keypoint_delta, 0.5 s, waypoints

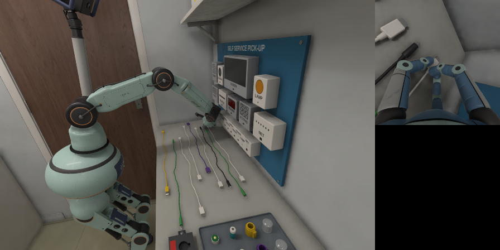R 95 518 1114, -7 64 77, 84 -38 39, 15, tips 0 -17 146, -9 -6 129, -17 8 147. Base. Camera 539, -4 42 91, 100 9 0

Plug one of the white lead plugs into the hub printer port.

R500500500495502498505498502t500496500i500500500m497504499 B500500500
